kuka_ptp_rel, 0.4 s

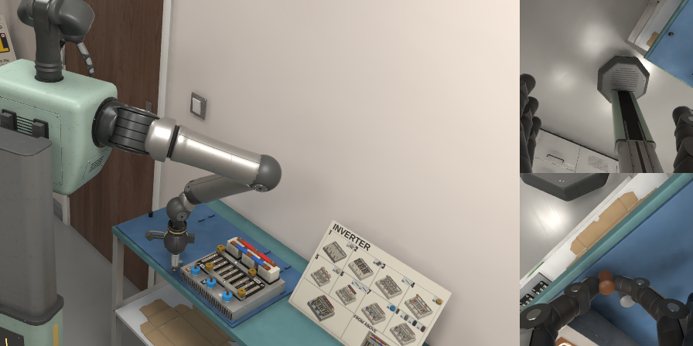R joints 61 67 -117 126 -40 -40 104, 274 -281 32, 9 4 -100, 88 46 10, 8, tips 0 -14 144, 23 89 140, 0 12 145, -23 88 141. L joints 150 37 -119 113 -84 46 -114, 438 209 547, 0 0 -100, 0 -100 0, 126, tips 0 76 145, 23 -74 147, 0 -74 147, -23 -74 147. Torso joints 920. Base. Camera -1084 -878 1239, 84 22 -49, 33 -93 14

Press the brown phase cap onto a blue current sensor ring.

R: PTP_REL {A1 2.59, A2 2.20, A3 1.66, A4 4.14, A5 -5.74, A6 0.37, A7 3.84}
R: GRIP(0.0)
R: SET_index({index_x 0.0, index_y -4.9, index_z 3.0})
